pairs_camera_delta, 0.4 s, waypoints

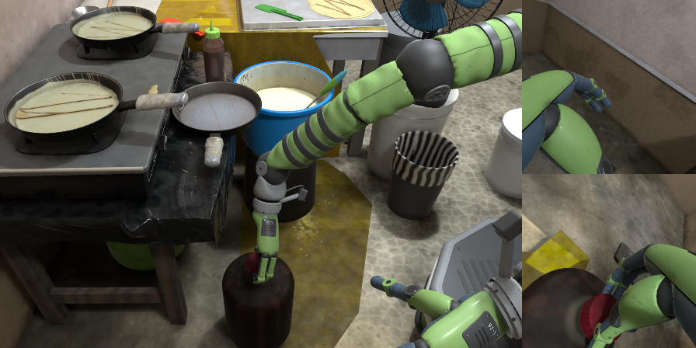R -6 214 1048, -24 64 73, 6 76 -64, 60, tips 15 4 146, 23 79 144, 6 79 144. L 118 179 516, -70 14 70, 54 -52 65, 118, tips 15 27 141, 23 -110 144, 6 -110 144. Camera 1164, 0 -74 -67

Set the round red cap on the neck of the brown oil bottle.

R: position x=+0 y=+5 z=+7 rotation rx=-6.8 ry=+0.4 rz=-0.3 grip=-15 thumb thumb_x=+1 thumb_y=+11 thumb_z=+2 index index_x=-1 index_y=-8 index_z=-1 middle middle_x=+0 middle_y=-5 middle_z=-1 | L: position x=+0 y=+0 z=+0 rotation rx=+0.0 ry=+0.0 rz=+0.0
